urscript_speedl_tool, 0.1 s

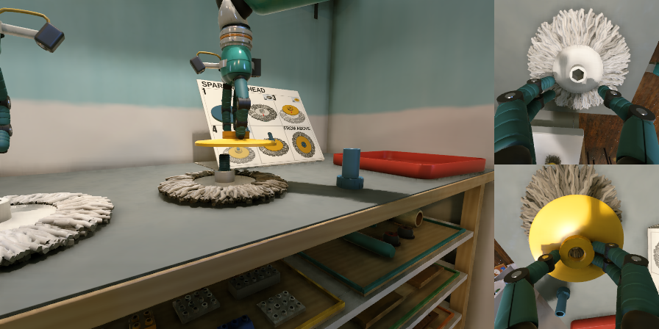R -20 0 462, 0 100 0, -25 0 97, 44, tips 0 -32 145, 12 29 146, -12 29 146. L -282 11 245, -2 100 0, 55 1 -83, 64, tips 0 41 145, 12 -40 147, -12 -40 146. Base. Camera 110, 0 14 99, 100 0 0

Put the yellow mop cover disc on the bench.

speedl(in_tool([-0.126, 0.053, 0.001, 0.00, 0.00, 0.00]), a=5) # right
rq_move(196) # right
set_thumb([0.000, 0.000, 0.000]) # right
set_index([0.000, 0.000, 0.000]) # right
set_middle([0.000, 0.000, 0.000]) # right
speedl(in_tool([0.000, 0.000, 0.000, 0.00, 0.00, 0.00]), a=5) # left
rq_move(124) # left
set_thumb([0.000, 0.000, 0.000]) # left
set_index([0.000, 0.000, 0.000]) # left
set_middle([0.000, 0.000, 0.000]) # left
set_base([0.000, 0.000, 0.00])
